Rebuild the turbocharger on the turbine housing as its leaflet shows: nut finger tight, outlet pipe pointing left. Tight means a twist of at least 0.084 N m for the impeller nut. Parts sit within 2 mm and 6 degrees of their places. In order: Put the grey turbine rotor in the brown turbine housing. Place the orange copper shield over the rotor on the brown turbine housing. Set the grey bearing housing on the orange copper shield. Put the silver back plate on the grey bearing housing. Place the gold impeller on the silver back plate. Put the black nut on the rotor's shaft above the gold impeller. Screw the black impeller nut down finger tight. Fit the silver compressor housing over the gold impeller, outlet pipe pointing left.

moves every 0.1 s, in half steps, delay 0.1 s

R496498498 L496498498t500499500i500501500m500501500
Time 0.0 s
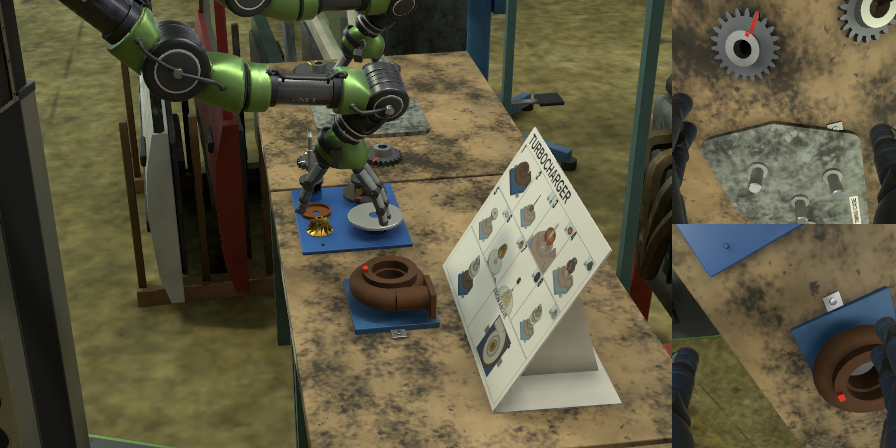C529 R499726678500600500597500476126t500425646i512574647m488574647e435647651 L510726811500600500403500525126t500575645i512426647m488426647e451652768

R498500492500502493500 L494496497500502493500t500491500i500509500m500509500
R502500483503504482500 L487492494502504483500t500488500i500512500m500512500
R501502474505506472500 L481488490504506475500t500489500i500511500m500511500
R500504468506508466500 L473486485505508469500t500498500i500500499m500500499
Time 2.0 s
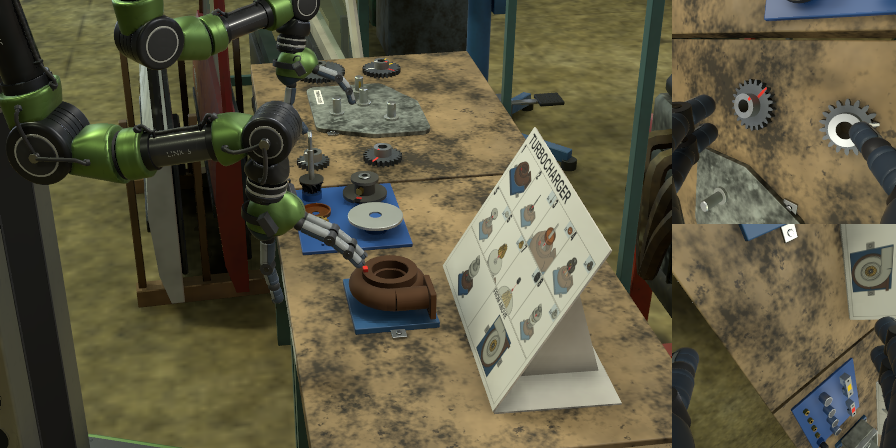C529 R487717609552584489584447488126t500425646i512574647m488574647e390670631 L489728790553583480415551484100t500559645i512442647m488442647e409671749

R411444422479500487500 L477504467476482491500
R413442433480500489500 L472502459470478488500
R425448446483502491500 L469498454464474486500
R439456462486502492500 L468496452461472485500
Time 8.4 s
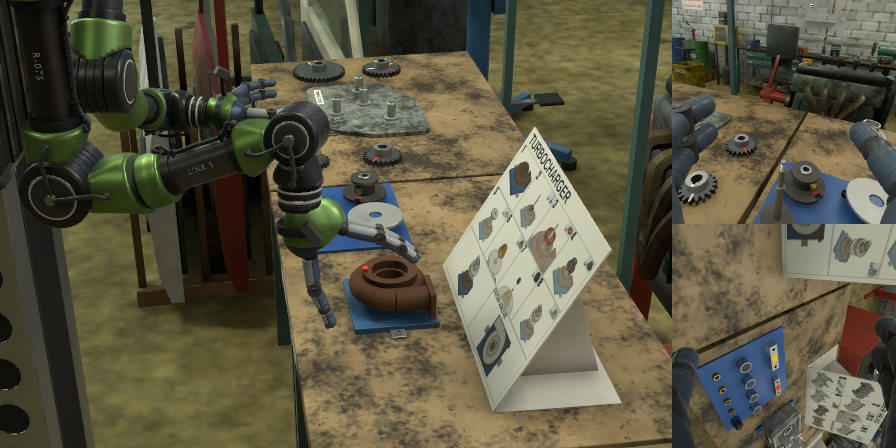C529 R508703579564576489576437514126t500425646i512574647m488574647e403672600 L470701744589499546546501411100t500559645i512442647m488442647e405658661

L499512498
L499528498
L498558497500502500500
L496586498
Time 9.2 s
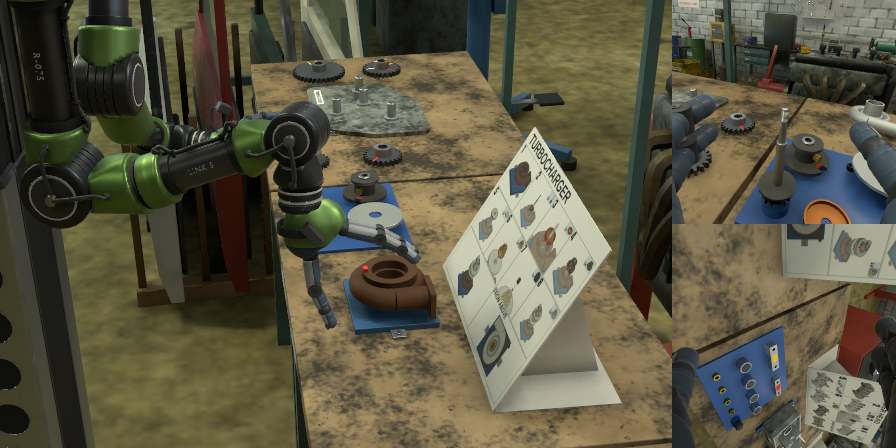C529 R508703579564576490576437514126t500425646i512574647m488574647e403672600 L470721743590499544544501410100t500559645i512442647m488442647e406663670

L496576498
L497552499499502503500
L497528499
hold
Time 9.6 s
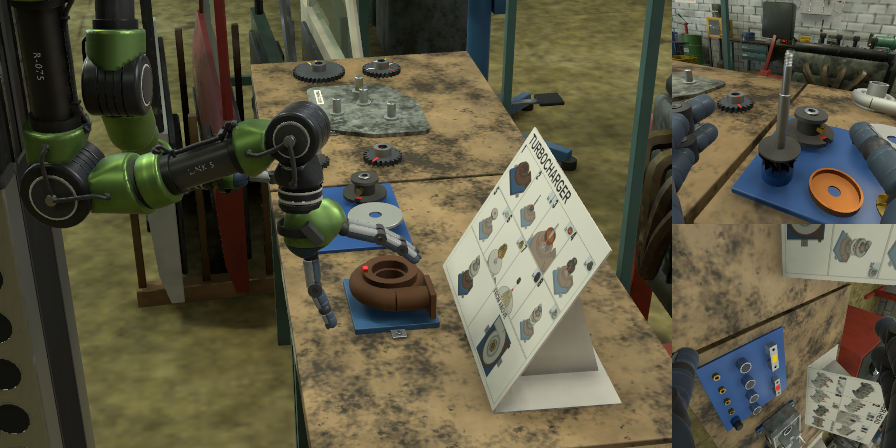C529 R508703579564576489576437514126t500425646i512574647m488574647e403672600 L470733743590499543543500410100t500559645i512442647m488442647e407667679

L498504501
hold
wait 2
L507498508t500491500i500508500m500508500
L519498512t500488500i500512500m500512500
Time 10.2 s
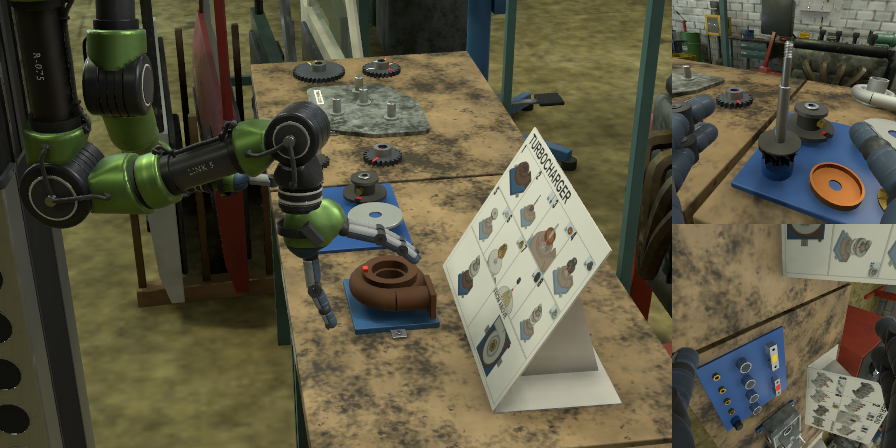C529 R508703579564576489576437514126t500425646i512574647m488574647e403672600 L470734743590500543543501410100t500559645i512442647m488442647e408667681

L534500519t500488500i500512500m500512500
L544500523t500488500i500512500m500512500
L546500524t500488500i500512500m500512500
L543500522t500488500i500512500m500512500
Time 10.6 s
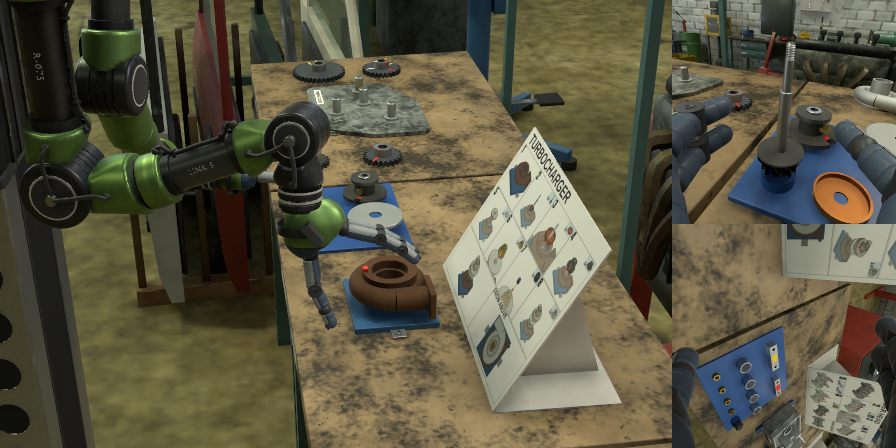C529 R508703579564576489576437514126t500425646i512574647m488574647e403672600 L475734745590500543543501410073t500545645i512455647m488455647e404668684

L532500516t500497500i500502500m500502500
L522498510t500495499i500504499m500504499
Lt500497500i500504500m500504500
Lt500495500i500505500m500505500
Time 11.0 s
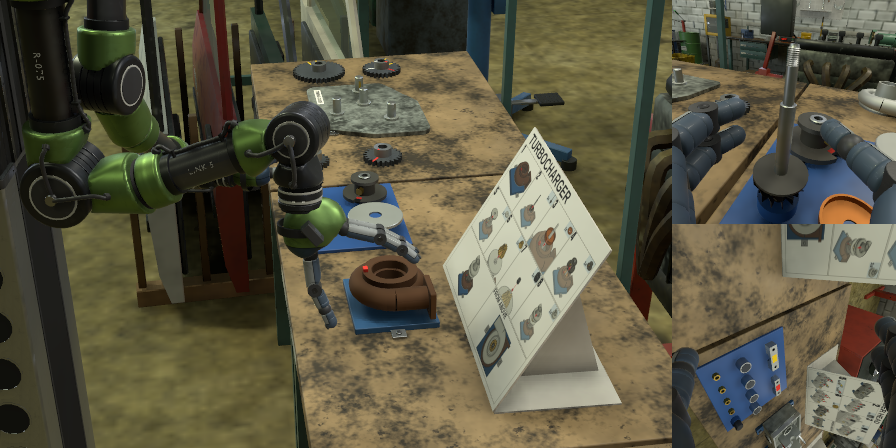C529 R508703579564576489576437514126t500425646i512574647m488574647e403672600 L480734748590500543543501410056t500536646i512463647m488463647e401669688

L500500500t500499500i500501500m500501500
Lt500495499i500504499m500504499
Lt500497500i500503500m500503500
Lt500496500i500504500m500504500
Lt500496501i500504501m500504501
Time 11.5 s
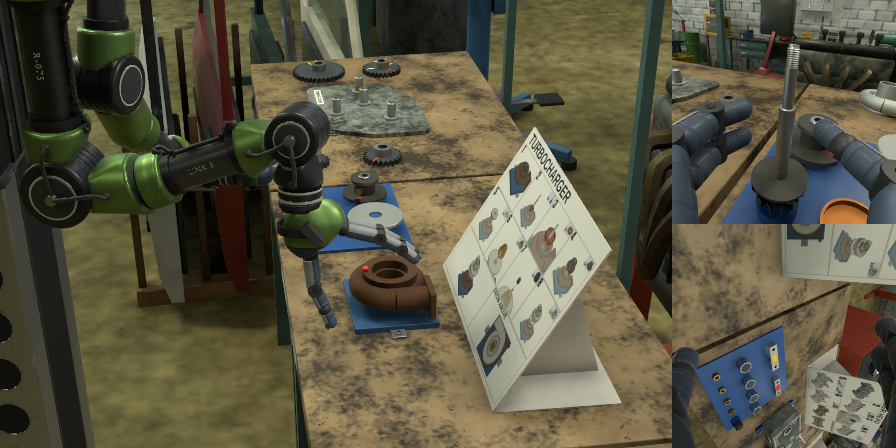C529 R508703579564576489576437514126t500425646i512574647m488574647e403672600 L482734749590500543543501410044t500530645i512469646m488469646e401669689

Lt500496500i500504500m500504500
Lt500496500i500505500m500505500
Lt500495500i500505500m500505500
Li500505500m500505500
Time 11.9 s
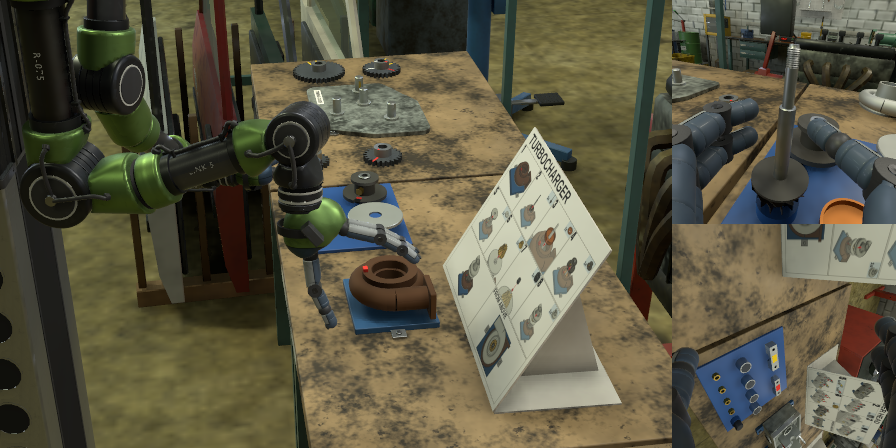C529 R508703579564576489576437514126t500425646i512574647m488574647e403672600 L482734749590500543543501410035t500526645i512474646m488474646e401669689

Lt500496500i500505500m500505500
Lt500495500i500505500m500505500
Lt500495500i500505500m500505500
Lt500495500i500505500m500505500
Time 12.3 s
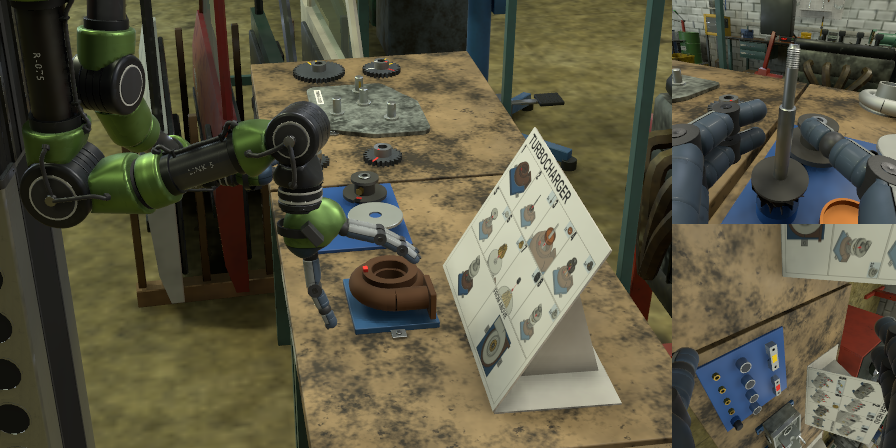C529 R508703579564576489576437514126t500425646i512574647m488574647e403672600 L482734749590500543543501410024t500521645i512480646m488480646e401669689

Lt500495500i500505500m500505500
Lt500495500i500505500m500505500
Lt500495500i500505500m500505500
Lt500495500i500505500m500505500
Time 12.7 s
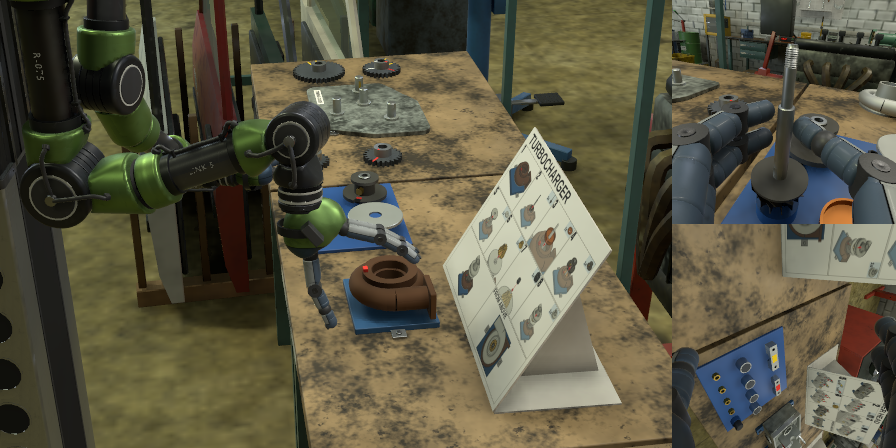C529 R508703579564576489576437514126t500425646i512574647m488574647e403672600 L482734749590500543543501410012t500514645i512485647m488485647e401669689

Lt500501500i500501500m500505500
Lt500495498i500503499m500503499
L500498500t500490495i500507497m500506497
Lt500486494i500509496m500508496
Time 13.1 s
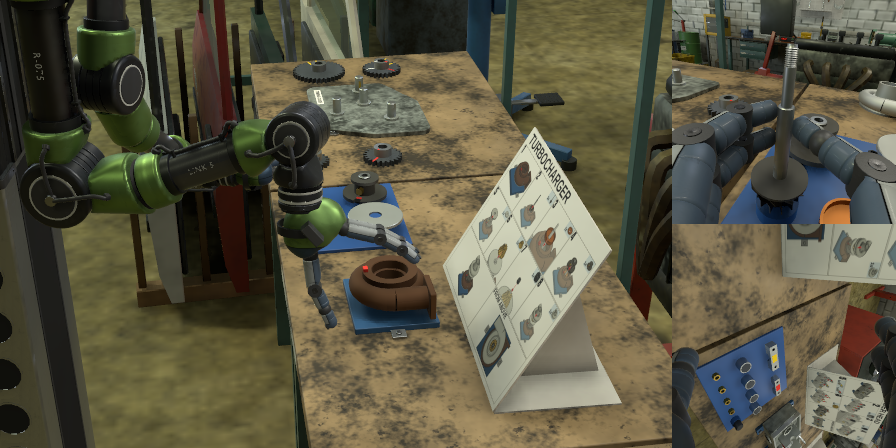C529 R508703579564576489576437514126t500425646i512574647m488574647e403672600 L482734749590500543543501410009t500514646i512487647m488488647e401669689

Li500509496m500509496
Li500510496m500510496
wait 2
L497486499
L497474499
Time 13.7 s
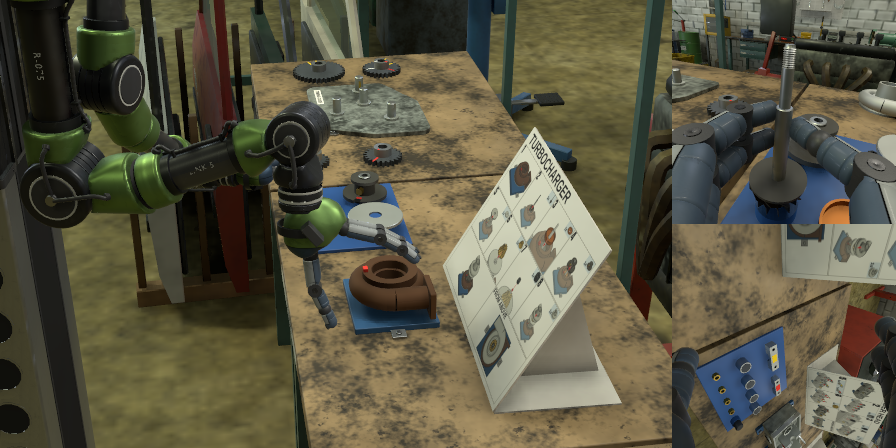C529 R508703579564576489576437514126t500425646i512574647m488574647e403672600 L482734749590500543543501410006t500511645i512488646m488488647e401669689

L500458496500506500500
L504452491502512499500
L511456480501524497500
L518468471501534497500
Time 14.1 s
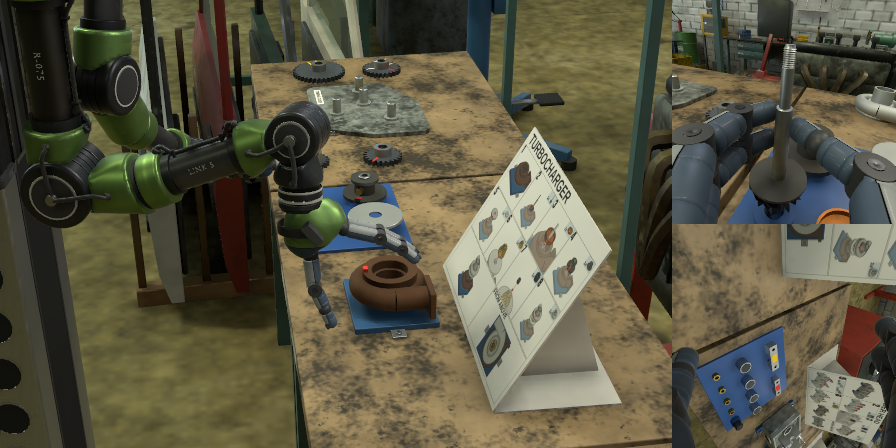C529 R508703579564576489576437514126t500425646i512574647m488574647e403672600 L482729748591500541541501409006t500511645i512488646m488488647e400668685

L524476465500544500500
L526482462500548500500
L526484457500548500500
L527486454500550500500
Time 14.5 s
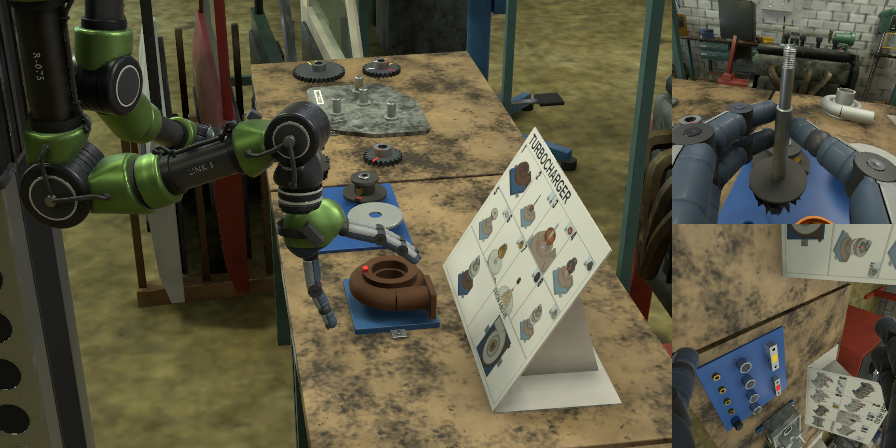C529 R508703579564576489576437514126t500425646i512574647m488574647e403672600 L486725742598500521521501402006t500511645i512488646m488488647e400669688

L531484445500550500500
L533482437500550500500
L536480419500550500500
L540478405500548500500
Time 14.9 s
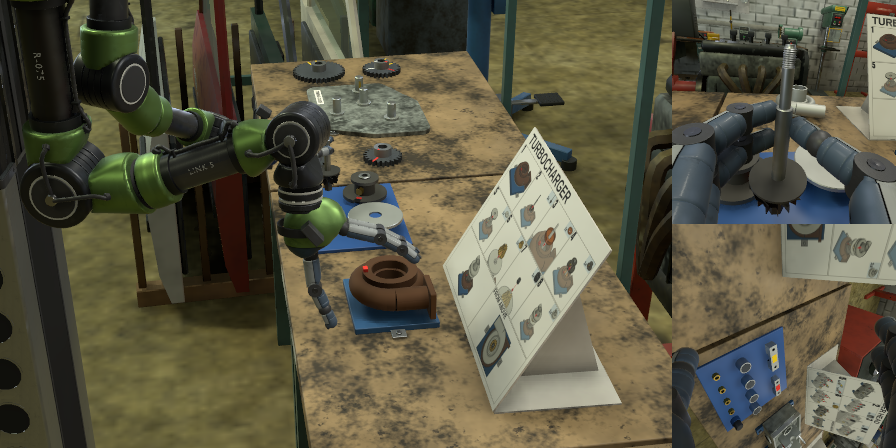C529 R508703579564576489576437514126t500425646i512574647m488574647e403672600 L491723734600500494494501400006t500511645i512488646m488488647e401671695

L541476395500548500500
L543476390500548500500
L544476384499548498500
L546478379499544498500
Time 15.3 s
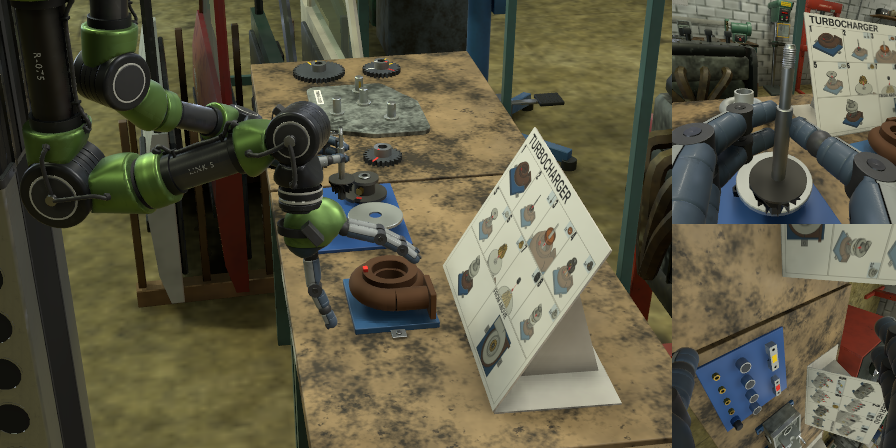C529 R508703579564576489576437514126t500425646i512574647m488574647e403672600 L498719717595500468468501405006t500511645i512488646m488488647e401671700

L544476375499538498500
L536476371500530500500
L529476366500520500500
L523478364500512500500
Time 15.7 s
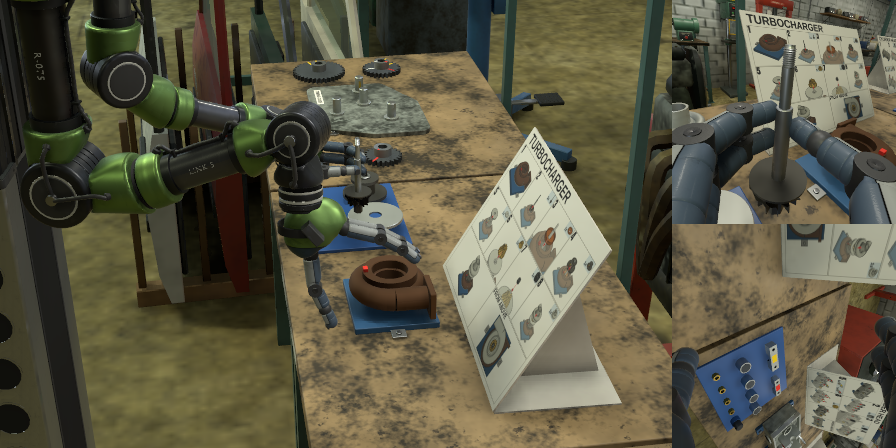C529 R508703579564576489576437514126t500425646i512574647m488574647e403672600 L505716697586500448448501414006t500511645i512488646m488488647e402672705

L521482365
L523486369499504498500
L525494375
L529504382
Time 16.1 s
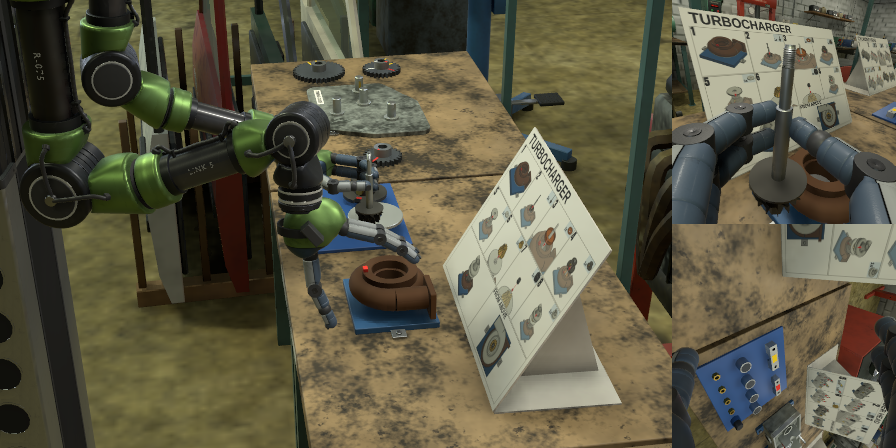C529 R508703579564576489576437514126t500425646i512574647m488574647e403672600 L509713676583500444444501417006t500511645i512488646m488488647e399671708

L528512396500502500500
L525514412
L519514433
L512510454
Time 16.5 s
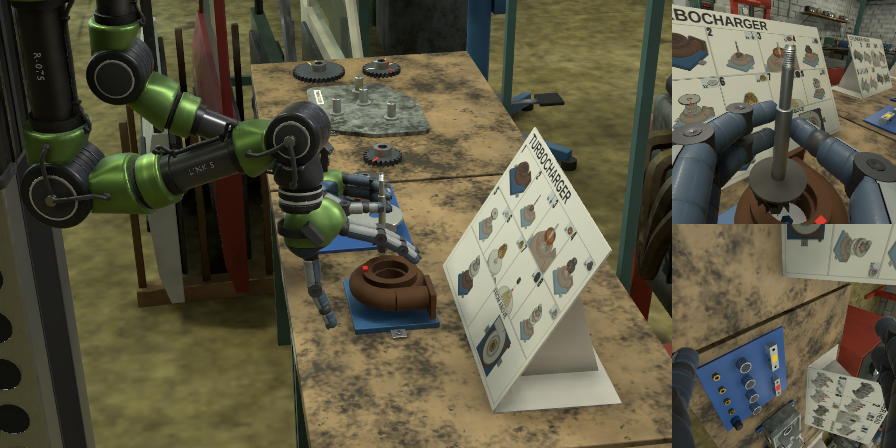C529 R508703579564576489576437514126t500425646i512574647m488574647e403672600 L514715658582499443443501418006t500511645i512488646m488488647e404672710

hold
hold
hold
hold
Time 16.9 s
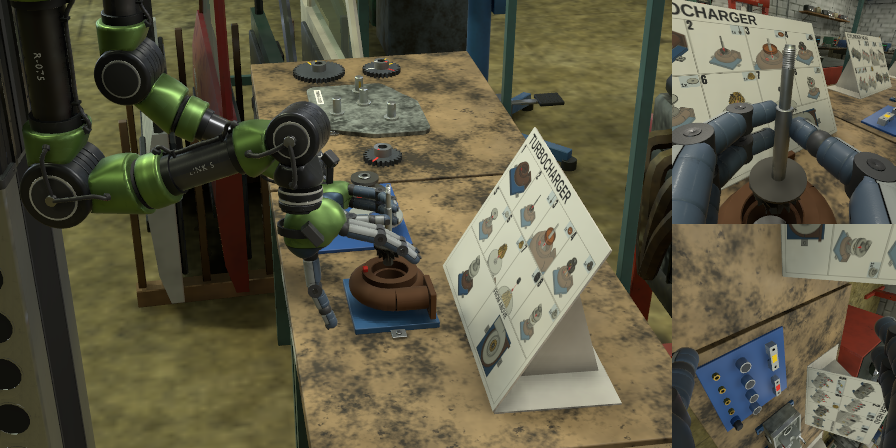C529 R508703579564576489576437514126t500425646i512574647m488574647e403672600 L516716652582500443443501418006t500511645i512488646m488488647e407672710

L500508500502500499500t500490496m500511495
L503518501
L503534501502498499500
L501548502
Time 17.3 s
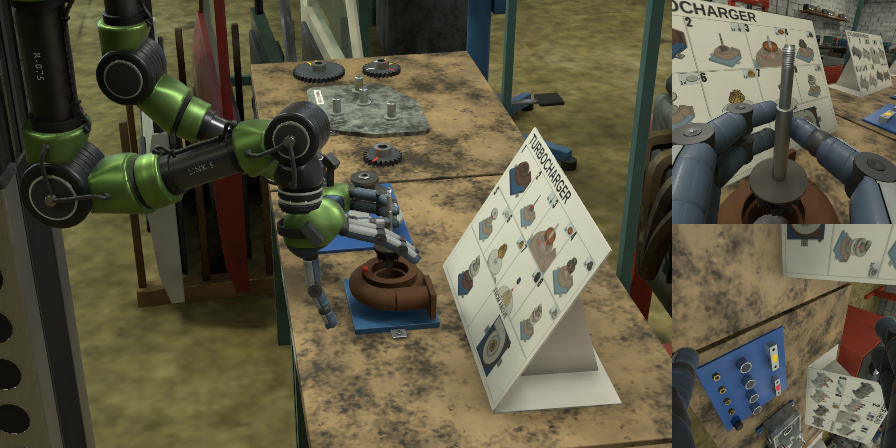C529 R508703579564576489576437514126t500425646i512574647m488574647e403672600 L516718652582500443443501418006t500511645i512488646m488488646e408672710

L498554501
L498552501
L497540502
L498526501
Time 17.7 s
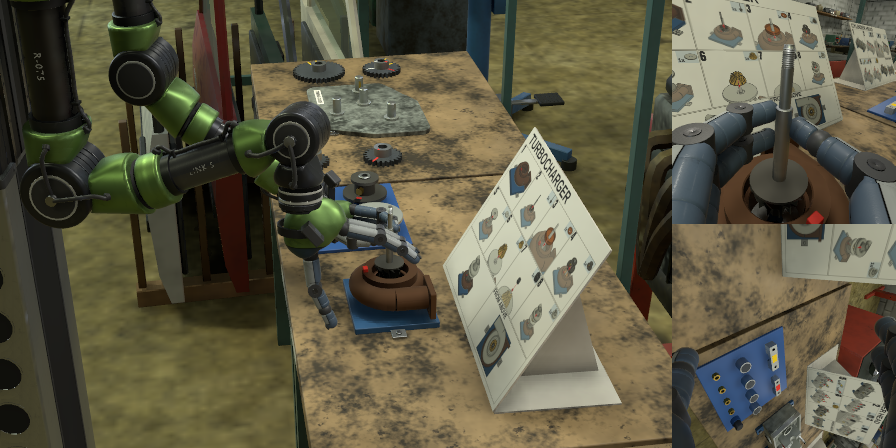C529 R508703579564576489576437514126t500425646i512574647m488574647e403672600 L516726652583500444444502417006t500511645i512488646m488488646e413672709

L498514501
L498506501
hold
hold
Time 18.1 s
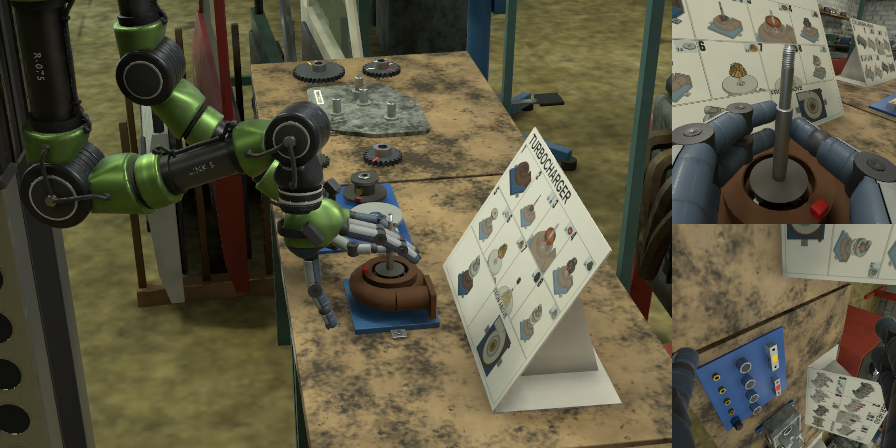C529 R508703579564576489576437514126t500425646i512574647m488574647e403672600 L516729652582500443443502418006t500511645i512488646m488488646e416672709

hold
L497498499
L499500498502500499500
L498504497
L498508497502502499500
L496510498
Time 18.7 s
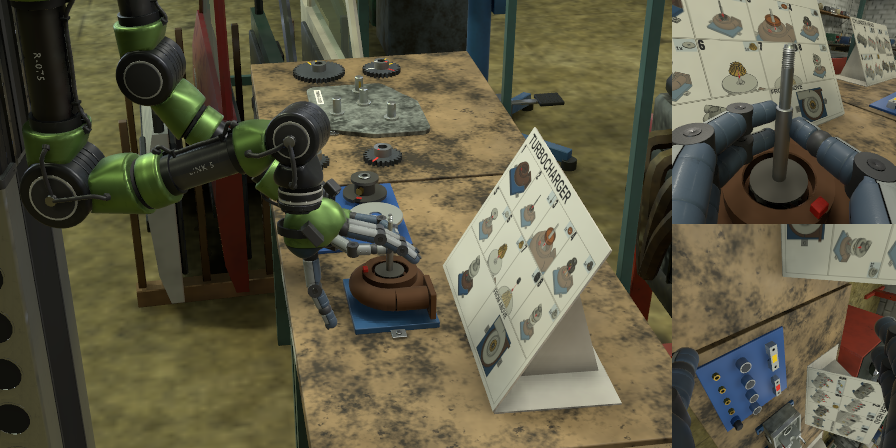C529 R508703579564576489576437514126t500425646i512574647m488574647e403672600 L516729652583500444444502417006t500511645i512488646m488488646e416672709

L497510499
L498510501
L500510500
L498510501
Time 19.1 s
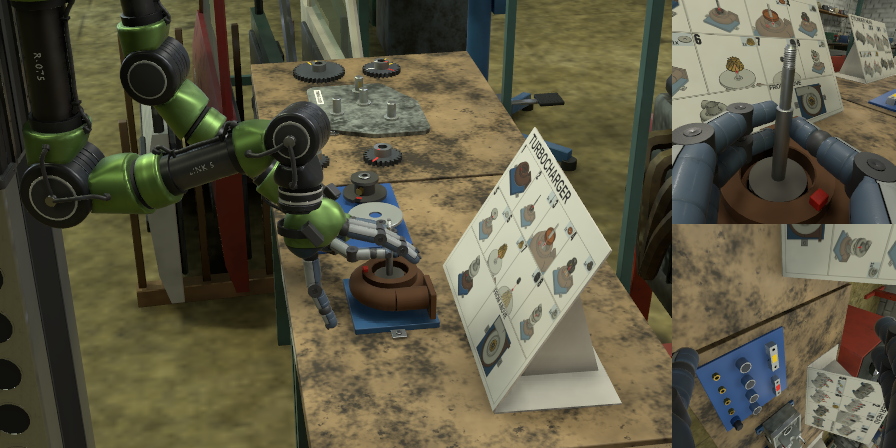C529 R508703579564576489576437514126t500425646i512574647m488574647e403672600 L516731652582500443443503418006t500511645i512488646m488488646e418672708

L497512499
L497510499
hold
L498502501
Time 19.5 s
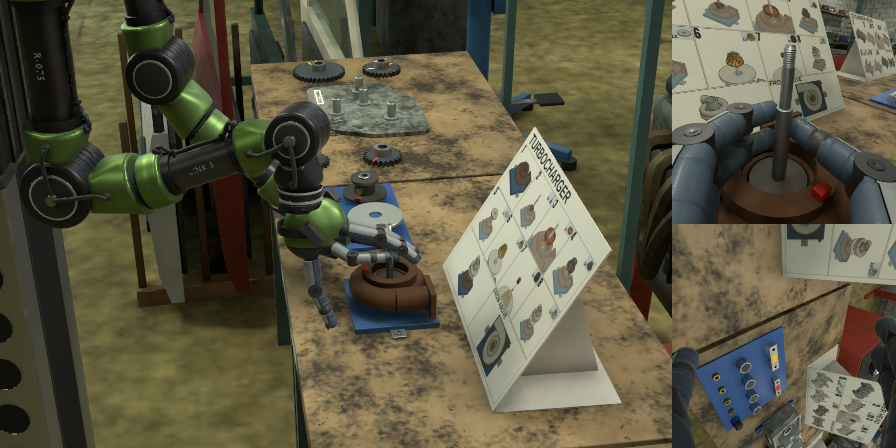C529 R508703579564576489576437514126t500425646i512574647m488574647e403672600 L516733652582500443443503418006t500511645i512488646m488488646e421671708

L498498501
hold
Li500511495
hold
hold
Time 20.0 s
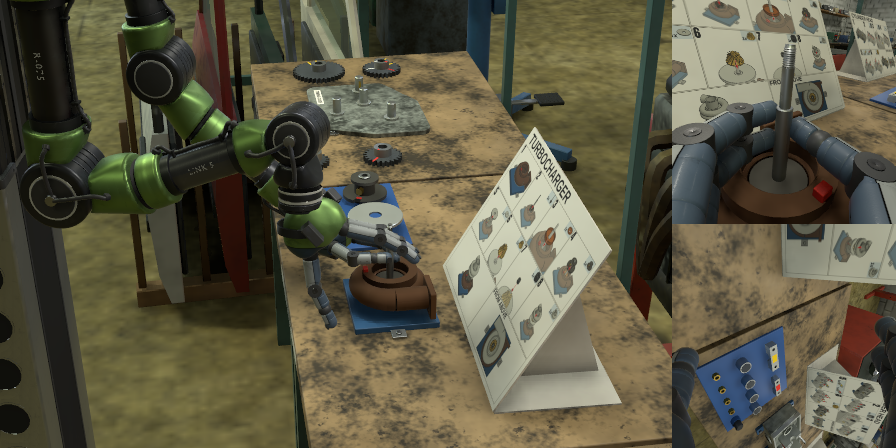C529 R508703579564576489576437514126t500425646i512574647m488574647e403672600 L516733652582500443443503418006t500511645i512488646m488488646e421671708

hold
Lt500491497i500510496m500510496
L497500499500498500500t500495498i500505498m500505498
L497498502t500500499i500499500m500499500
L488498507t500501500i500498500m500498500
L479494516500500500500t500503500i500497500m500497500
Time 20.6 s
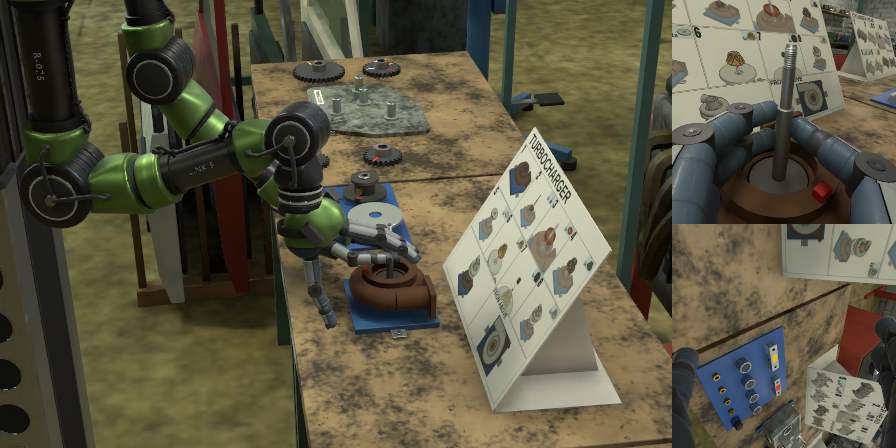C529 R508703579564576489576437514126t500425646i512574647m488574647e403672600 L516733652582500443443502418008t500512645i512488646m488488646e421671708

L466490529t500504500i500497500m500497500
L454484540t500502500i500499500m500499500
L450480545502494503500t500510500i500491500m500491500
L452482549506488510500t500517500i500483500m500483500
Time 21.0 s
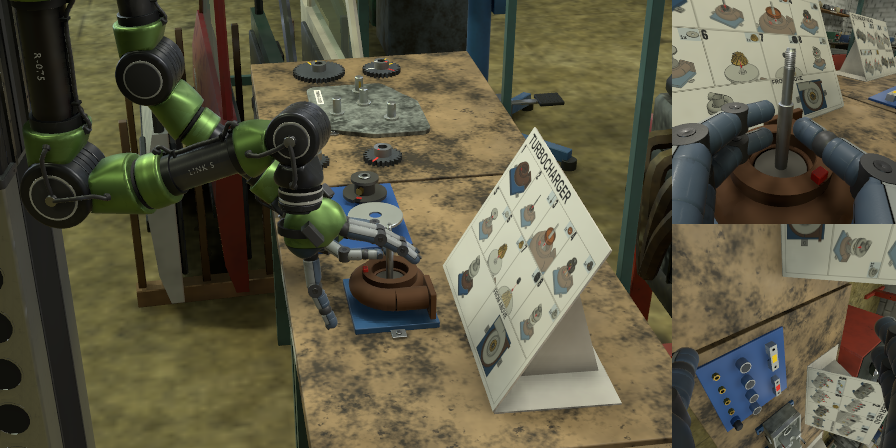C529 R508703579564576490576437514126t500425646i512574647m488574647e403672600 L512732655582500443443502418014t500516645i512484646m488485646e414672709

L460484546510480517500t500524500i500476500m500475500
L467486547513472523500t500519500i500480500
L473486546515466526500t500512500i500488500
L475486545514464529500
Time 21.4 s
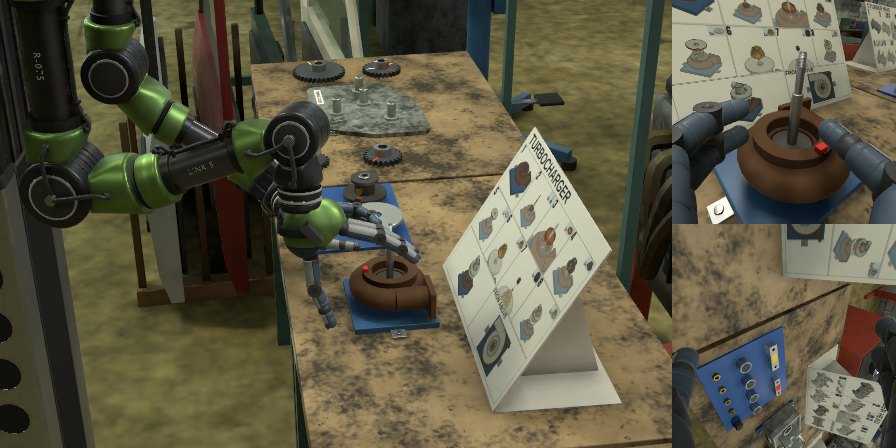C529 R508703579564576489576437514126t500425646i512574647m488574647e403672600 L506730663587510451450502413057t500538645i512463647m488463647e398671711

L475484545513464530500
L475484545511464531500
L475484545509464532500m500499500
L475484545507464533500
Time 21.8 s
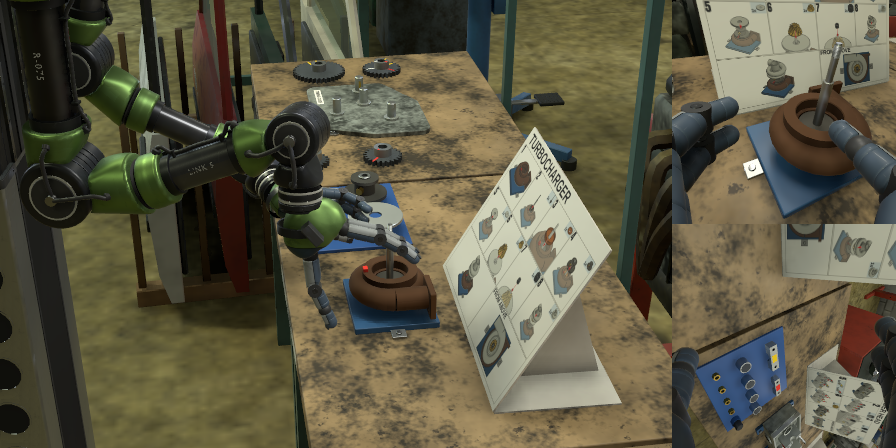C529 R508703579564576489576437514126t500425646i512574647m488574647e403672600 L502729670591528470468502405067t500543645i512459647m488459646e384668713

L475484545506464534500
L477484544506464534500
L478486545503462533500
L480486546502462531500
